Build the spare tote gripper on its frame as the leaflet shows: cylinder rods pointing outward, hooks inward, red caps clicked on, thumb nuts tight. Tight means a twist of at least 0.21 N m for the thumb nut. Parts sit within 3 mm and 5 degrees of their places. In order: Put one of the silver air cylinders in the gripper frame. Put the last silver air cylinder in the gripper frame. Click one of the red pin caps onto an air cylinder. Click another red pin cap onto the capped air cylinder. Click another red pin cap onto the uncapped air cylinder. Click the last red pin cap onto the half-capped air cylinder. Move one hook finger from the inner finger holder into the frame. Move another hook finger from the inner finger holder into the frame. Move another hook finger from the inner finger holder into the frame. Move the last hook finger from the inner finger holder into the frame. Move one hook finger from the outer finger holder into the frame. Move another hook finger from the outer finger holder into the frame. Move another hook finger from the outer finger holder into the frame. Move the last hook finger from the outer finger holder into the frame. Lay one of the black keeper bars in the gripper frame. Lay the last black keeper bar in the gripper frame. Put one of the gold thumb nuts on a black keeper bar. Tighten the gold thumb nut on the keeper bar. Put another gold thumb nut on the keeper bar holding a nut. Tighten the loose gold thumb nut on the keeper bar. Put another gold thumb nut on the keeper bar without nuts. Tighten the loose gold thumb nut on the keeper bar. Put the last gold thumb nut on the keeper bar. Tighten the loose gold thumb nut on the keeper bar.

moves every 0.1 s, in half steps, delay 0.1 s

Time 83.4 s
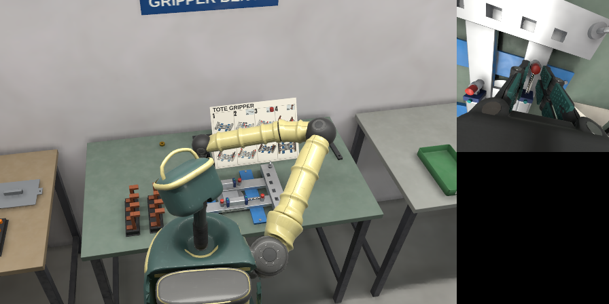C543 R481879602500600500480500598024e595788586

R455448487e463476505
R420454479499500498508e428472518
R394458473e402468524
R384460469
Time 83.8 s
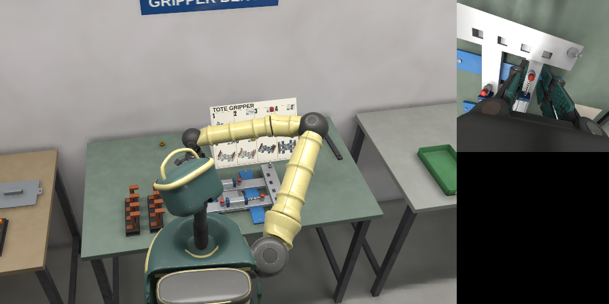C543 R469868599500600500480500598032e587782587

R379464466
R379470468501500502500
R389478471
R403486474
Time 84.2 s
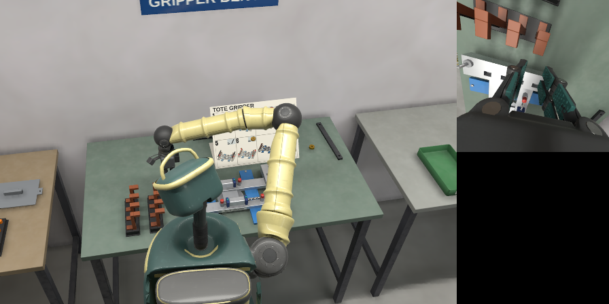C543 R443860592500600500480500598032e562775591

R431500481
R460512489
R483512496
hold
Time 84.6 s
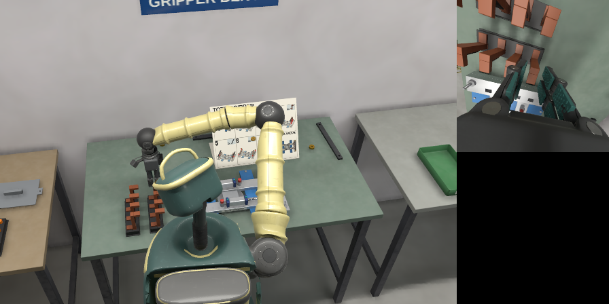C543 R429860589500600500480500598032e546774592

R500500500
hold
hold
hold
R501522502
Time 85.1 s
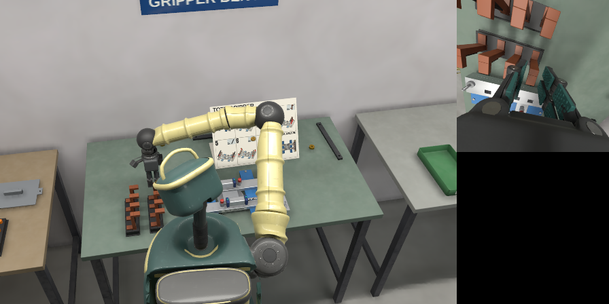C543 R429860589500600500480500598032e545775592

R501544502500502500500
R501550502
R501542502
R500530500
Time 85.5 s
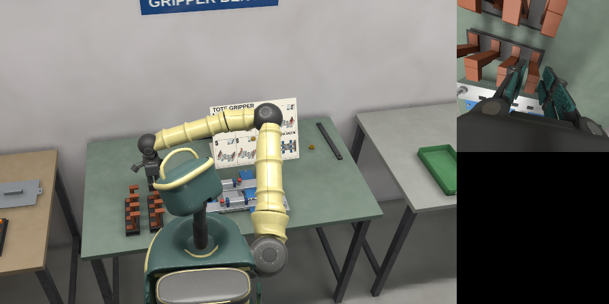C543 R429869589500600500481500598032e544778594

R500518500
R500508500
hold
hold
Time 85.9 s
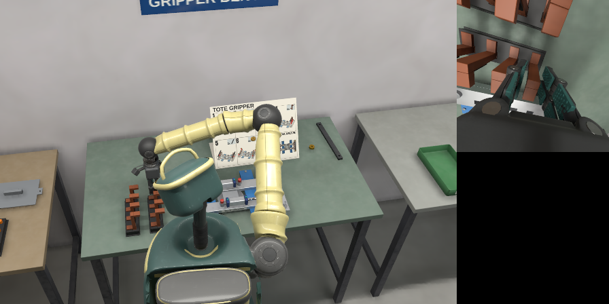C543 R429873589500600500481500598032e543780595

R499498498500500500478
hold
hold
R500500500
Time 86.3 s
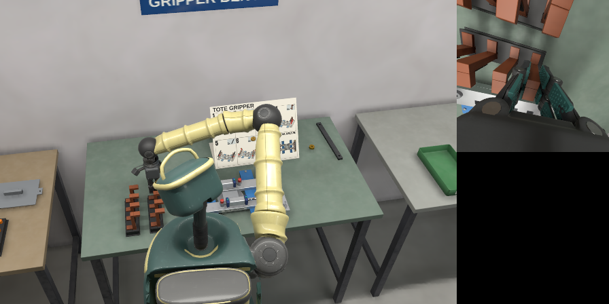C543 R429873589500600500481500598019e543780595

hold
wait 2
R500472500
R500446500
R500440500
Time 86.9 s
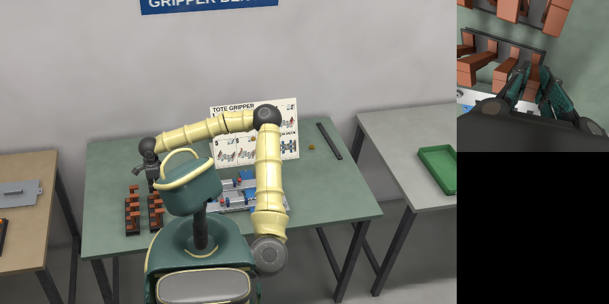C543 R429871589500600500481500598019e544779594

R499450498
R498470501
R500490500
hold
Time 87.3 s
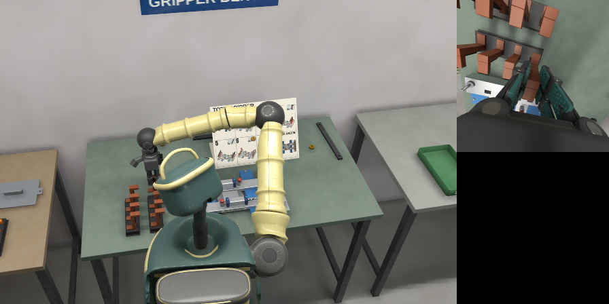C543 R429860589500600500481500598019e546774592

hold
hold
hold
R525480504500516500500
R557464509500534500500
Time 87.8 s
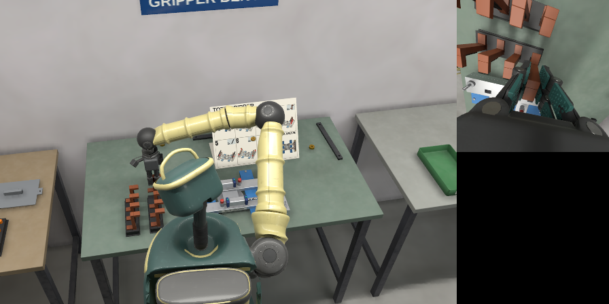C543 R430860589500600500482500598019e546774592

R591464515500552500500
R613478518500566500500e605472467
R621486521500576500500
R623492520500582500500
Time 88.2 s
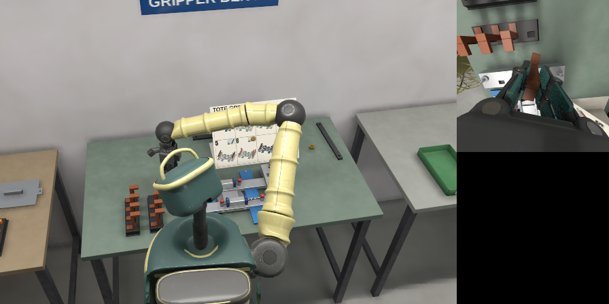C543 R451854593499600500526500597019e564768586

R622496518499588498500
R623498520499594498500
R623498520501596497500
R625498522501600497500
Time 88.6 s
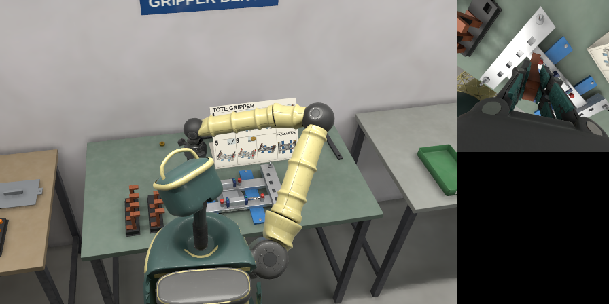C543 R478853597499600500581501559019e587762575

R625498520500600500500e593490433
R623500520500600500500e590496432
R623500520501598497500e581496431
R623498520501598497500
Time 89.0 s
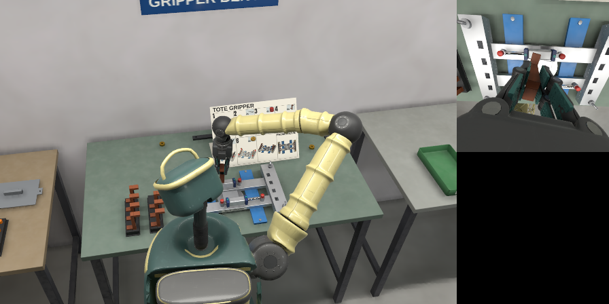C543 R505854602499600500599501487019e609760560

R625500520501594497500
R625502520499590498500
R625502522499586498500
R623504520501578497500e564522436
